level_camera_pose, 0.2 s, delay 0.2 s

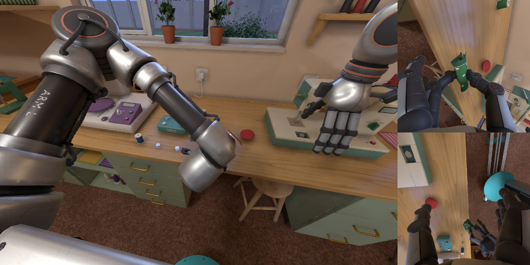R 336 257 288, 0 100 0, -19 0 -98, 126, tips 0 -75 145, 23 74 146, 0 74 147, -23 74 147. L 65 420 318, 27 69 67, 38 -72 58, 1, tips 0 10 144, 23 -78 145, 0 -9 146, -23 -80 144. Base. Camera 712, 0 68 73, 100 0 0
R584564322500600500481500402126t500500500i500500500m500500500r500500500 L516605329527569567538428558001t500500500i500500500m500500500r500500500 B500500500

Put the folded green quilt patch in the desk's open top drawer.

Rt500499501m500499500 L517599332524590536565458563000t500491496m500516493r500502501
